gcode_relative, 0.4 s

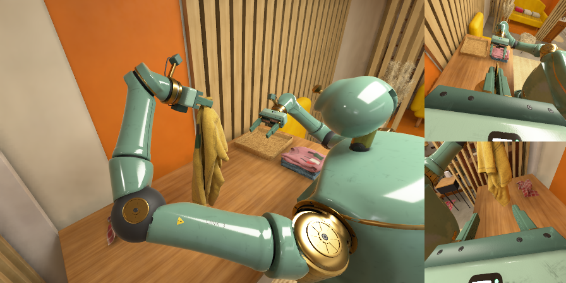R 474 -117 1088, -1 94 -35, 100 1 0, 72. L 498 135 1278, 0 -88 -47, -100 0 0, 6. Base. Camera 37 504 1477, 67 -55 -50, -66 -75 -6

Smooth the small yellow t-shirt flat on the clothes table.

T1 G91 G1 X16.3 Y34.7 Z30.0 A13.8 B-0.2 C-0.3 S84.4
T2 G91 G1 X0.8 Y-3.9 Z-11.8 A0.0 B0.0 C0.0 S3.2
